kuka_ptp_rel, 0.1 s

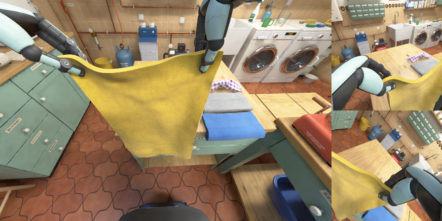R joints 135 61 -57 118 153 -136 139, 391 -75 1154, -3 -1 -100, 100 1 -3, 1, tips 14 34 103, 17 48 105, 4 47 104. L joints 109 95 -40 133 132 -78 113, 389 122 1153, -3 -64 -76, -100 2 2, 0, tips 13 -32 104, 18 -46 104, 3 -42 105. Torso joints 141. Base. Head -3 34. Camera 219 -4 1244, 64 -4 -76, -5 -100 1

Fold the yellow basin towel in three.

R: PTP_REL {A1 0.40, A2 -0.07, A3 -0.18, A4 0.33, A5 0.25, A6 0.20, A7 0.40}
R: GRIP(0.0)
L: PTP_REL {A1 0.05, A2 0.47, A3 0.24, A4 0.41, A5 0.38, A6 0.13, A7 0.08}
SET_base({forward 2.6, left 0.0, turn_left 0.00})
